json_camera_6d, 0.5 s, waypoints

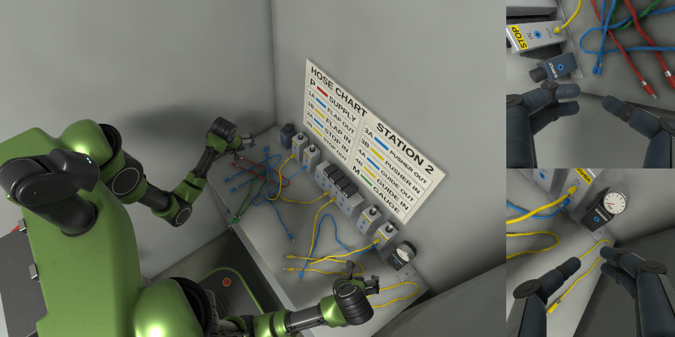R 364 361 1029, 70 3 71, 71 -8 -70, 24, tips 0 -21 145, 12 20 147, -12 20 147. L -23 -96 1389, 61 7 79, -73 44 52, 23, tips 0 21 130, 12 -20 130, -12 -20 131. Base. Camera 1277, -10 -52 -85
{"right": {"position": [0.364, 0.361, 1.029], "rotation": [-0.035, -0.997, 0.076, 0.714, -0.077, -0.696], "gripper": 0.024, "thumb": [0.000, -0.021, 0.145], "index": [0.012, 0.020, 0.147], "middle": [-0.012, 0.020, 0.147]}, "left": {"position": [-0.023, -0.096, 1.389], "rotation": [0.313, 0.893, -0.323, -0.729, 0.443, 0.521], "gripper": 0.023, "thumb": [0.000, 0.021, 0.130], "index": [0.012, -0.020, 0.130], "middle": [-0.012, -0.020, 0.131]}, "base": [0.000, 0.000, 0.000]}

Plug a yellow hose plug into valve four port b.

{"right": {"position": [0.367, 0.404, 1.070], "rotation": [0.524, -0.851, 0.039, 0.702, 0.406, -0.586], "gripper": 0.024, "thumb": [0.000, -0.021, 0.145], "index": [0.012, 0.019, 0.147], "middle": [-0.012, 0.020, 0.147]}, "left": {"position": [-0.023, -0.096, 1.389], "rotation": [0.313, 0.893, -0.322, -0.729, 0.443, 0.521], "gripper": 0.023, "thumb": [0.000, 0.020, 0.129], "index": [0.012, -0.019, 0.130], "middle": [-0.012, -0.019, 0.131]}, "base": [0.000, 0.000, 0.000]}
